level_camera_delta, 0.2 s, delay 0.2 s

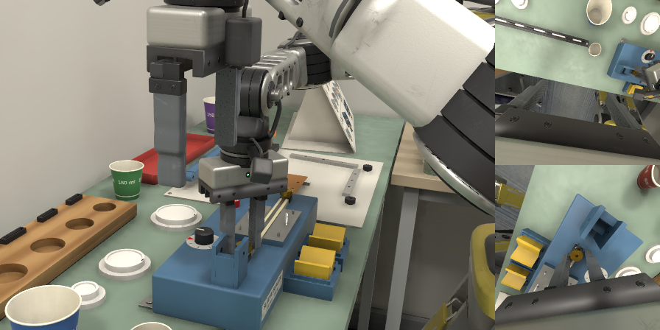R 6 355 722, 1 100 0, -89 1 -46, 29. L -34 149 477, 0 100 0, 31 0 95, 110. Base. Camera 1261, 1 32 95, 100 -4 0

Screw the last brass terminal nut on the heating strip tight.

R500500500500503500489 L500500500 B500500500
